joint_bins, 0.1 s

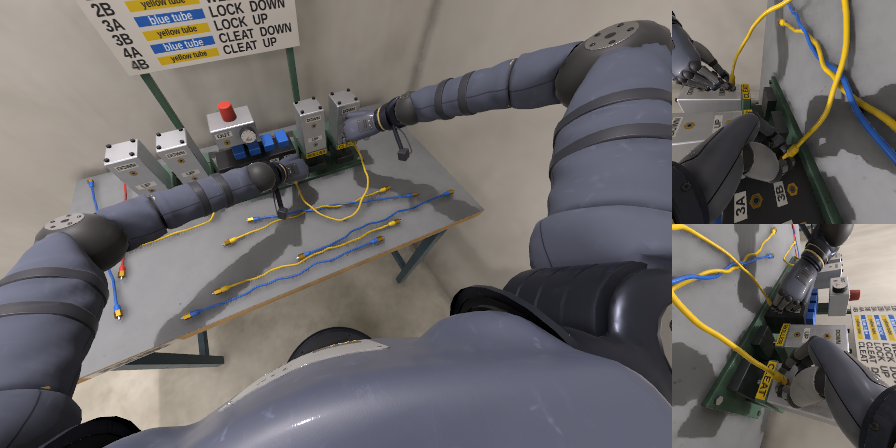R joints 107 44 -140 82 9 16 34, 676 -249 136, 67 -4 -74, 5 100 0, 3, tips 10 34 124, 17 59 126, 7 45 63, -10 43 56, -22 41 51. L joints 71 15 -97 75 34 -29 -5, 659 -48 49, 66 10 -75, -15 99 0, 0, tips 16 -36 124, 16 -58 125, 7 -45 64, -10 -42 57, -22 -42 52. Torso joints 754. Base. Camera 115 -21 600, 50 -16 -85, -30 -95 0

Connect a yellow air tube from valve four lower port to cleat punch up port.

128 127 128 127 128 129 128 1 128 128 128 128 128 128 128 128 128 128 128 128 128 128 128 128 128 128 127 129 129 128 0 128 126 127 128 130 127 128 128 128 128 128 128 128 128 128 128 128 128 128
